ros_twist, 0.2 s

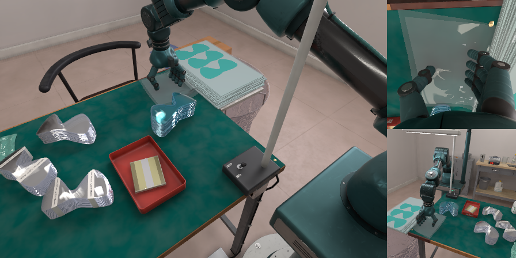R 744 130 20, 0 -4 -100, -1 -100 4, 62, tips 0 -43 144, 35 37 147, 12 37 147, -12 37 146, -35 37 147. Camera 52 489 559, 57 -40 -72, -58 -82 -1

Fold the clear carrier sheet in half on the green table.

twist: {linear: {x: 0.000, y: 0.000, z: 0.000}, angular: {x: 0.00, y: 0.00, z: 0.00}}
gripper: {position: 0.047}
thumb: {thumb_x: 0.000, thumb_y: -0.011, thumb_z: -0.002}
index: {index_x: 0.000, index_y: 0.000, index_z: 0.000}
middle: {middle_x: 0.000, middle_y: -0.009, middle_z: 0.000}
ring: {ring_x: 0.000, ring_y: -0.005, ring_z: 0.000}
little: {little_x: 0.000, little_y: -0.009, little_z: 0.000}
